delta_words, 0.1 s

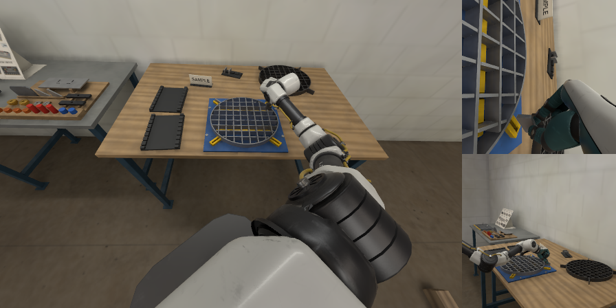R 218 490 731, 35 80 49, -74 -9 67, 0, tips 15 37 124, 16 53 126, 7 45 63, -11 43 56, -22 41 51. Base. Head -38 52. Camera 556, 3 82 58, 100 -3 0

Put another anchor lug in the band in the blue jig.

R left 1 down 6 tipaway 0t501508498i502490497m500500500r500500500l501499501 B500500500
